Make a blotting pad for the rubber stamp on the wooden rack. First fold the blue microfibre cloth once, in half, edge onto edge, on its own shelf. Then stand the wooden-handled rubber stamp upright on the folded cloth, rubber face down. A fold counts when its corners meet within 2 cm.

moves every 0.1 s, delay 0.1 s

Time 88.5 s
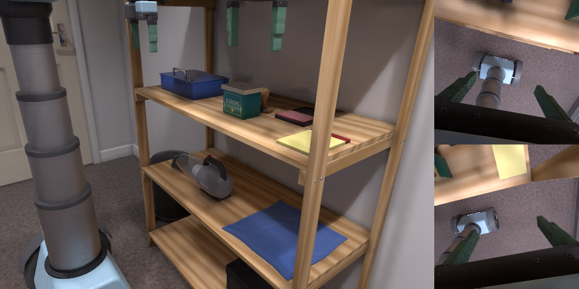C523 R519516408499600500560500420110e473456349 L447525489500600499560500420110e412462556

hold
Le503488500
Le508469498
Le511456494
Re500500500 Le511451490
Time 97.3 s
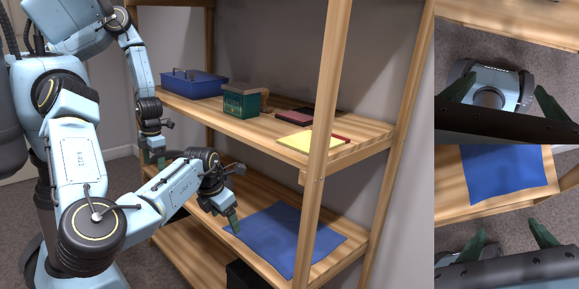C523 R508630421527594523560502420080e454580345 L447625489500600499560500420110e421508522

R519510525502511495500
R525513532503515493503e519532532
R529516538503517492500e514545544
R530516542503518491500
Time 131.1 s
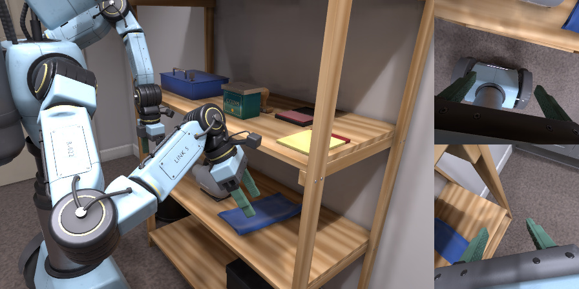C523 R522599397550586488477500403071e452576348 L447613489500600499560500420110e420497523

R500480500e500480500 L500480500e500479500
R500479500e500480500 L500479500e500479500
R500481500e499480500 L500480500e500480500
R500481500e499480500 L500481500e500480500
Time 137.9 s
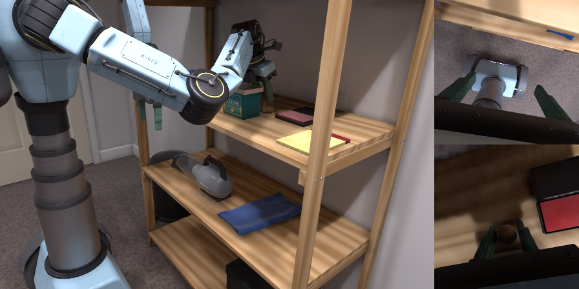C523 R540563492533591525561500420037e493542415 L447584489499600499560500420110e421467522

R500500500500500500494
hold
R500500500500500500494
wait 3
R500499500
R501493500
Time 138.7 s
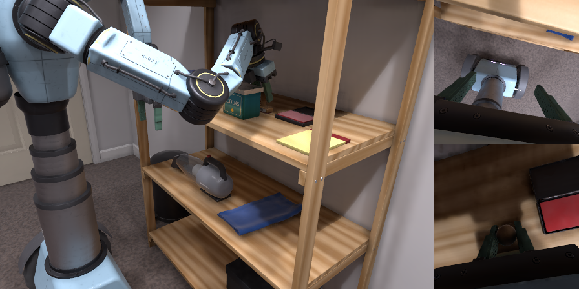C523 R540563492533591525561500420030e493542415 L447584489499600499560500420110e421467522

R502487501
R503485502
R502487502
R501492501
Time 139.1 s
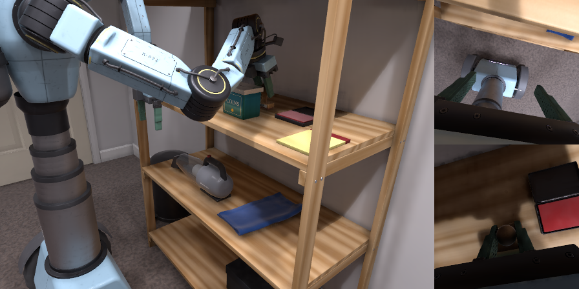C523 R540559492533591525561500420030e494540416 L447584489499600499560500420110e421467522

hold
hold
hold
R508496495501501498500
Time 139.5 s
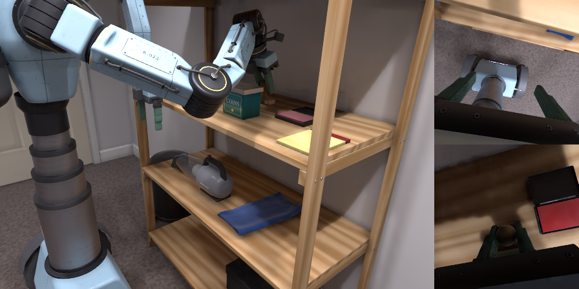C523 R541557492533591525561500420030e495539417 L447584489499600499560500420110e421467522

R518492488503501496500
R529487480504501494500
R535485474505502493500
R528483466505499493500
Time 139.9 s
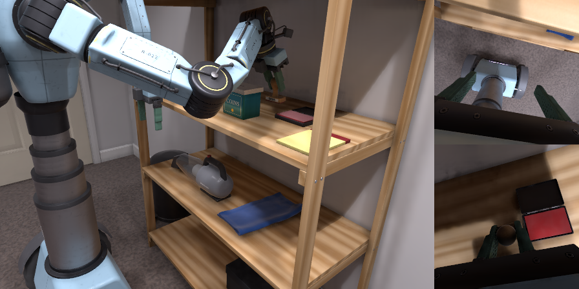C523 R550553486539587529559500420030e496538413 L447584489499600499560500420110e421467522

R515485458503495495500
R495489454500492497500
R479494455499489499500
R468498457497487501500
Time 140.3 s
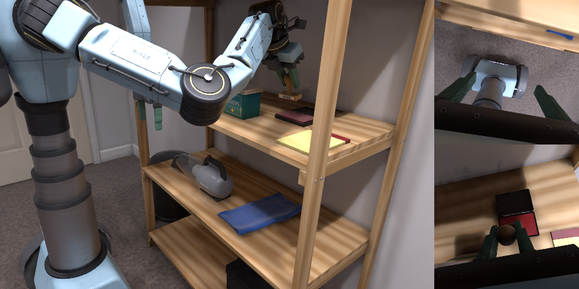C523 R553547469542583535566498425030e495536396 L447584489499600499560500420110e421467522

R463499459496487503500e484489448
R463501464496488503500
R465502469496489503500
R467503473496490503500
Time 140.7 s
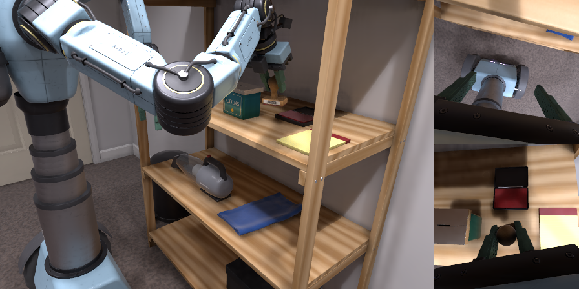C523 R538547451534586538578497438030e488533374 L447584489499600499560500420110e421467522

R470503475497491503500
R474504479498492503500
R477505482498493502500e483472472
R478505484497493502500e485484480
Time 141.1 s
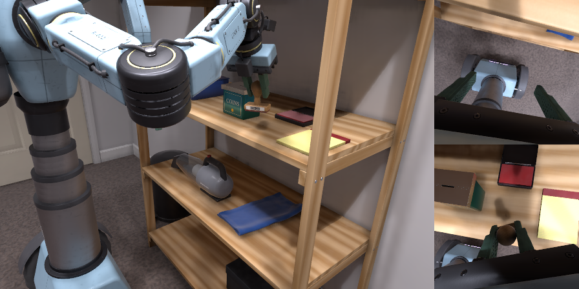C523 R526548441526589538586497449030e480524358 L447584489499600499560500420110e421467522

R474508481497492502500e481518489
R468516476497492503500
R466525472497493502500e465544491
R467533474498494502500e460540492
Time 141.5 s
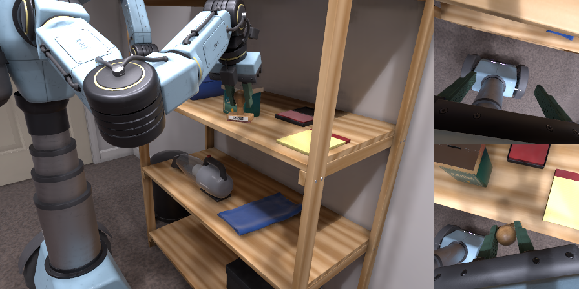C523 R514553432519591538591498459030e471529352 L447584489499600499560500420110e421467522

R471540480499496502500
R478547487
R485551494500500500500
R490553500501503499500
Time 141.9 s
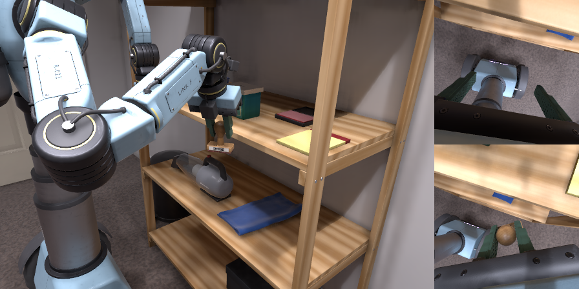C523 R503571424516591538593499464030e453545348 L447584489499600499560500420110e421467522

R495550503502504499500
R499545505502505499500
R501540507502505499500
R502537508502505499500
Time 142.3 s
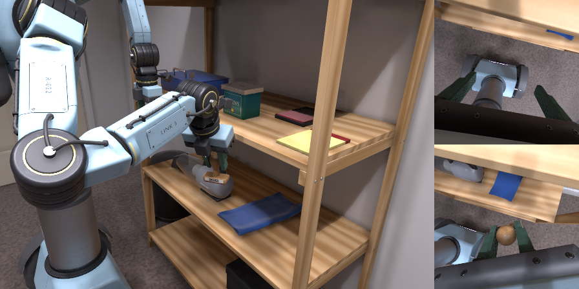C523 R501592426519590539591499458030e441553350 L447584489500600499560500420110e421467522

R504537509503506499500
R506541511503507498500
R508546514503507498500
R509548517502508499500e490527529
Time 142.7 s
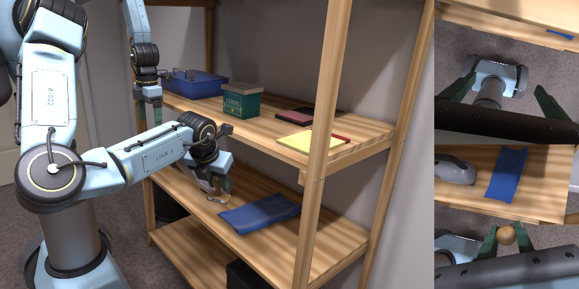C523 R503610430525588541587499450030e436561356 L447584489500600499560500420110e421467522

R511549520502509499500
R513547523502510499500
R516543526502510499500
R519539530501511500500
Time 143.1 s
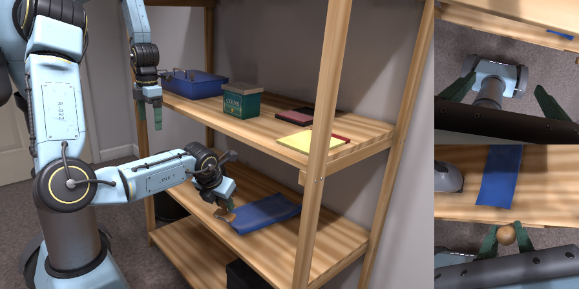C523 R508628438530587540580500440030e434572369 L447584489500600499560500420110e421467522

R522533535500511501500
R526524539499511502500
R529515541498511502500
R529508543498511503500
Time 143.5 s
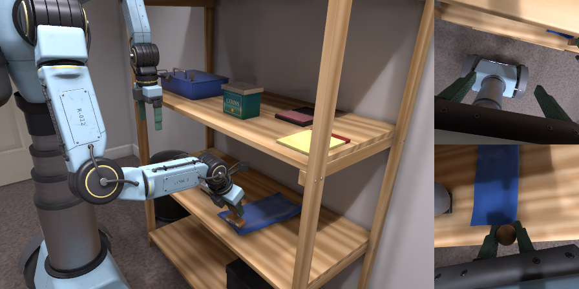C523 R518643456535587534569501427030e439580390 L447584489500600499560500420110e421467522

R529504543497511503500
R528503540497510503500
R524502535498508503500
R518501527499506502500
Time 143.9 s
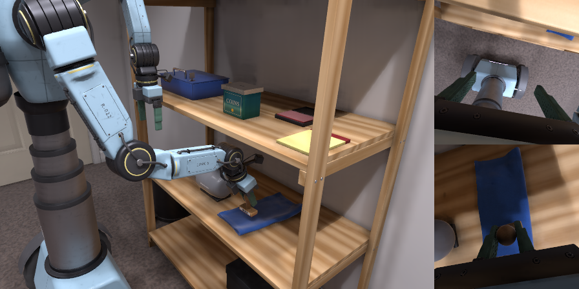C523 R530646474536590525557500418030e451579414 L447584489500600499560500420110e421467522

R511501517499504501500
hold
hold
hold
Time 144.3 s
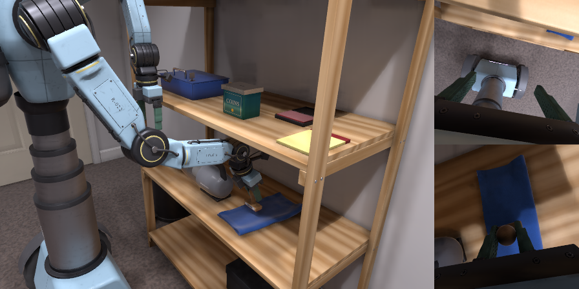C523 R534646480536591522553500415030e457575425 L447584489500600499560500420110e421467522

R500507501
R499514503
R498517503
R499515502
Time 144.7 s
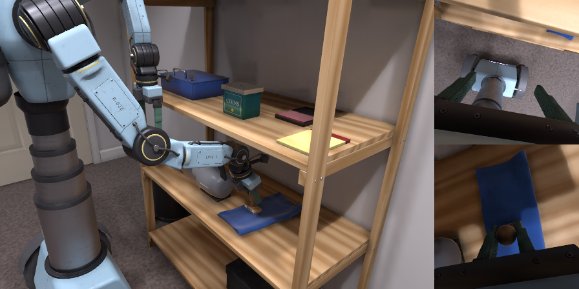C523 R534650480536591522553500415030e458575426 L447584489499600499560500420110e421467522

R500512501
R500509500
hold
R499503499
